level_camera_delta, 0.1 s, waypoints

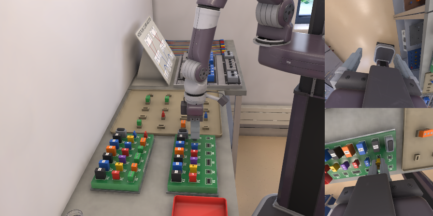R 86 572 904, 0 100 1, 12 -1 99, 12. L 418 450 539, 0 100 0, -81 0 59, 94. Base. Camera 644, -2 46 89, 100 4 0

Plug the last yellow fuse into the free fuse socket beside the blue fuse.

R500505500500500500488 L500500500 B501500500
